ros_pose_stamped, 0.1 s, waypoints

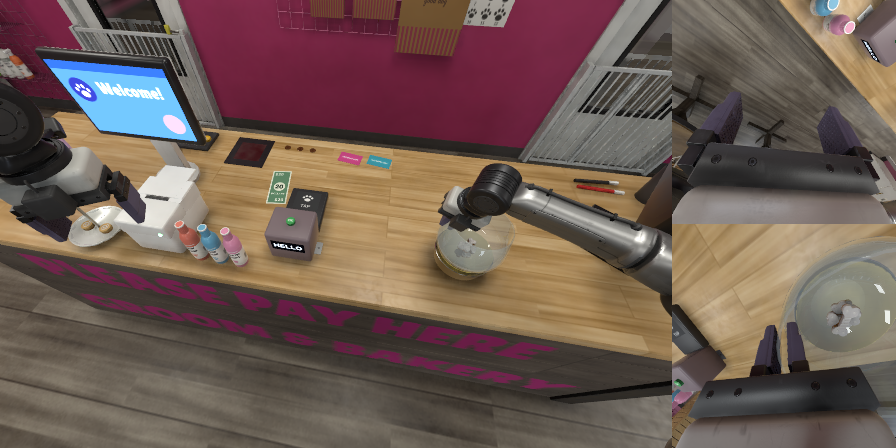R 524 -420 148, 33 -3 -94, -68 -70 -22, 11. L 581 230 357, 0 0 -100, 0 -100 0, 94. Camera 230 -24 679, 56 -19 -80, -32 -95 0
right_pose: {position: {x: 0.5240, y: -0.4200, z: 0.1479}, orientation: {x: -0.907, y: 0.386, z: -0.159, w: 0.051}}
right_gripper: {position: 0.0114}
left_pose: {position: {x: 0.5808, y: 0.2304, z: 0.3568}, orientation: {x: -1.000, y: 0.000, z: 0.000, w: 0.000}}
left_gripper: {position: 0.0940}

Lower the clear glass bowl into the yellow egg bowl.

right_pose: {position: {x: 0.5239, y: -0.4205, z: 0.1474}, orientation: {x: -0.908, y: 0.386, z: -0.158, w: 0.046}}
right_gripper: {position: 0.0224}
left_pose: {position: {x: 0.5810, y: 0.2302, z: 0.3567}, orientation: {x: -1.000, y: 0.000, z: 0.000, w: 0.000}}
